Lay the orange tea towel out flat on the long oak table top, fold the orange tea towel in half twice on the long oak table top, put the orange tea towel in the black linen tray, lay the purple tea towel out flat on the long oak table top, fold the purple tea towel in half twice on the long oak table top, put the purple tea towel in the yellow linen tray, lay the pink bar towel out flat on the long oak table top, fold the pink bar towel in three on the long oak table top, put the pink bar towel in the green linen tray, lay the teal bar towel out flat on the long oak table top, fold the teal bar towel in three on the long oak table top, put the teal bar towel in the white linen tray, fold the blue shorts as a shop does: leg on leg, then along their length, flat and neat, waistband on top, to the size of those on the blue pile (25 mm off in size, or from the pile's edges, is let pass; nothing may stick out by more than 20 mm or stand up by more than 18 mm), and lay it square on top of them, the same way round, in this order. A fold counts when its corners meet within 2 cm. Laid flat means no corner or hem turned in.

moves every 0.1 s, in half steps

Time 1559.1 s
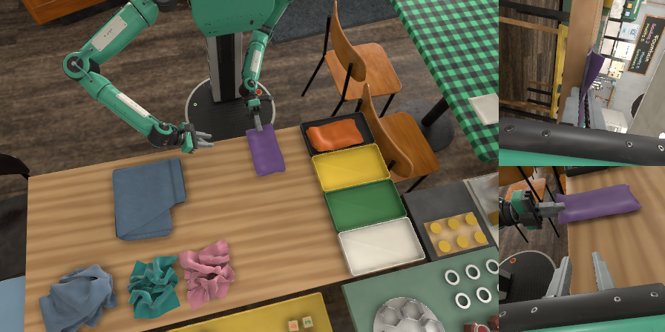C566 R474805408580557519523500403030e359750454 L525824431523514404503401487004e530814575

hold
hold
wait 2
L502498502500500502497
hold
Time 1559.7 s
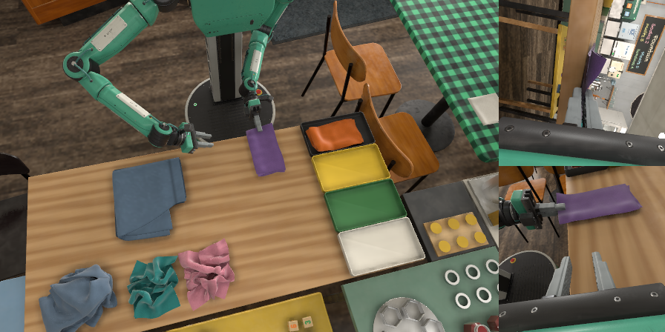C566 R474805408580557519523500403030e359750454 L525824430523513404503401487003e531814575

hold
L500502502500500500504
L500492500502500500500e502502496
L500476500506500501500e513506491
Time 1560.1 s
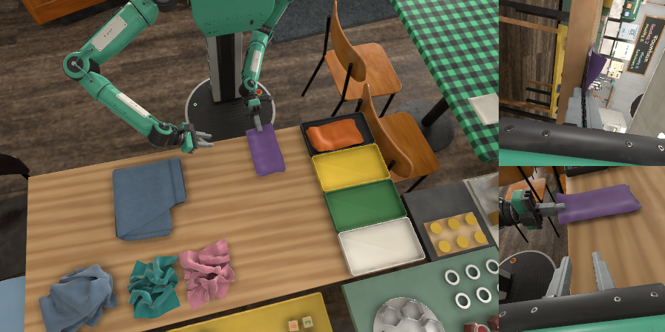C566 R474805408580557519523500403030e359750454 L525824430523514404504401487003e531814574

L502464498510500503500e517508488
L502462498510500503500
L502464498508500503500
L502462498508500501500
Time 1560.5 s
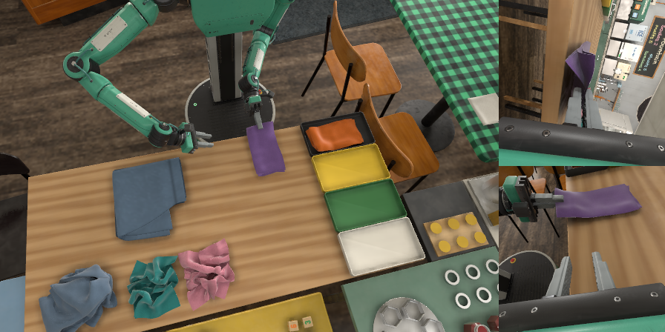C566 R474805408580557519523500403030e359750454 L525817430523521405505402480003e533816572

L503460494508500501500
L505462490
L505464488504500502500
L505464488
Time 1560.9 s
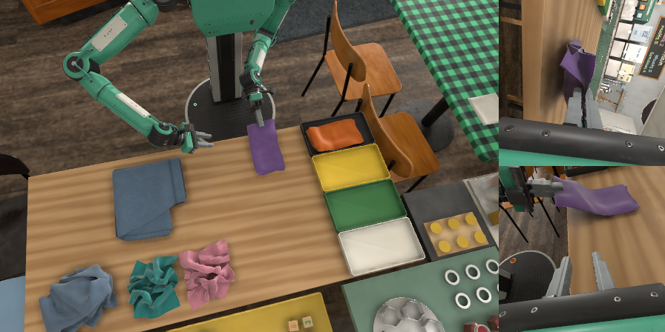C566 R474805408580557519523500403030e359750454 L525809427522525406506403476003e534817567

L503464488502500500500
L503462486502500500500
L503462486504500502500
L505462488
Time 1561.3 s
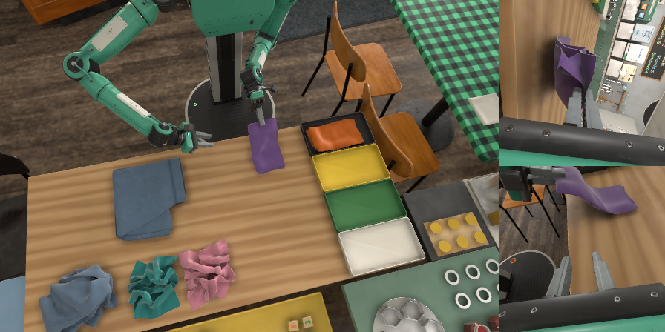C566 R474805408580557519523500403030e359750454 L526801424522527406507404473003e534818560

L505462490502500500500
L505462488502500500500
L505462488504500500500
L505464486e502504456
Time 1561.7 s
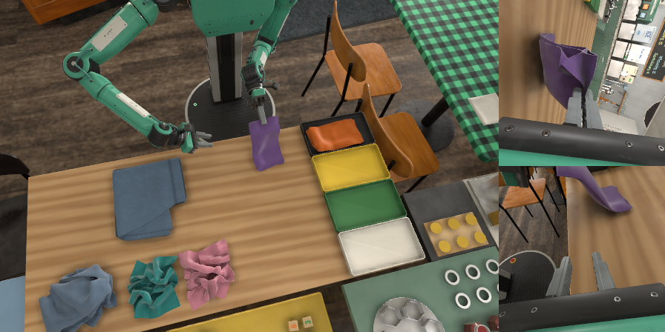C566 R474805408580557519523500403030e359750454 L527793421522530407507404471003e533819553

L506464484502502500500e527508448
L506462482500506500500e544508446
L508458483498508500500e537504451
L508456483496510502500e525502454
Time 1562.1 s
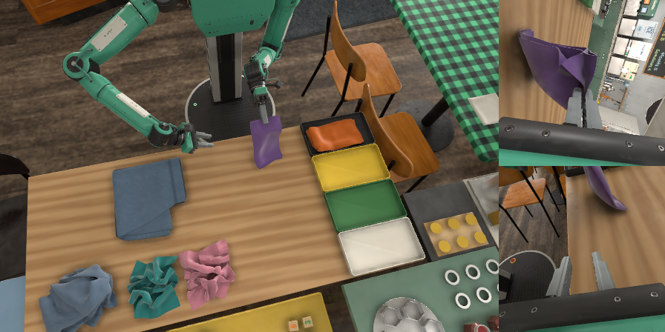C566 R474805408580557519523500403030e359750454 L528785417519530406506405471003e540820543

L506456482496510500500e520500456
L508456481496510500500
L508456481498508500500
L508456483498510500500
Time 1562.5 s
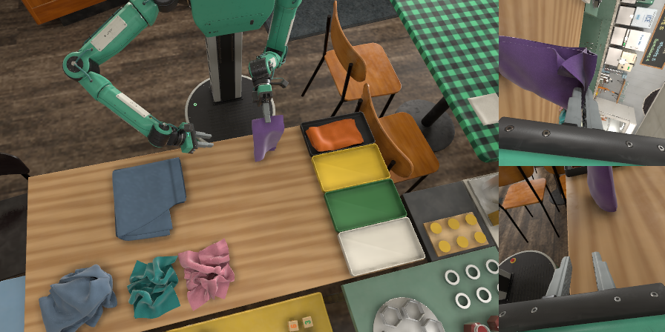C566 R474805408580557519523500403030e359750454 L529776413512528405504404472003e544820533

L506456482496510500500
L506456482496510500500
L503464488
hold
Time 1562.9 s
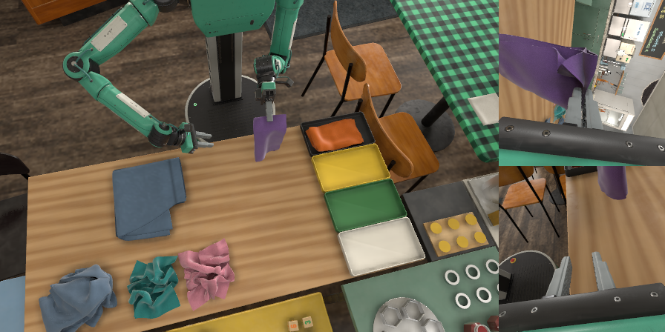C566 R474805408580557519523500403030e359750454 L530768409506526404502403474003e548819524

L500494502
hold
L502498502
hold
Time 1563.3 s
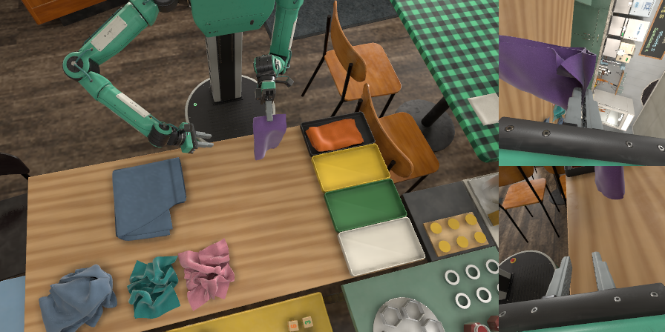C566 R474805408580557519523500403030e359750454 L530767409506526404502403474003e548819524

hold
L504500502
hold
hold
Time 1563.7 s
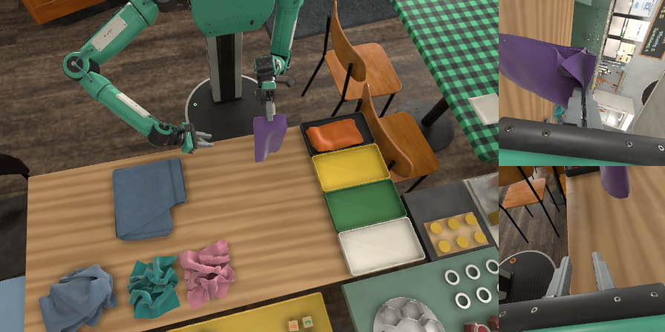C566 R474805408580557519523500403030e359750454 L530767409506526404502403474003e548819524

hold
hold
hold
hold
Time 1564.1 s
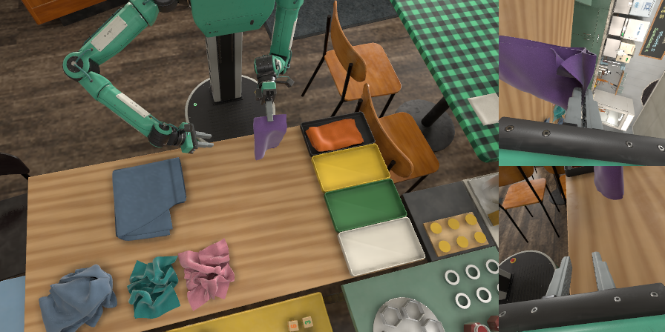C566 R474805408580557519523500403030e359750454 L530768409506526404502403474003e548819524

hold
hold
hold
hold
